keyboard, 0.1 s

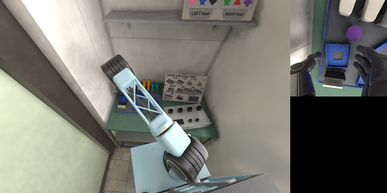R -246 897 756, 1 100 0, 99 -1 12, 104, tips 0 -65 176, 30 62 178, 0 62 178, -30 62 178. Base. Camera 951, 0 77 64, 100 0 0

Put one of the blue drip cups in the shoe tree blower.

> a1 f2 s1
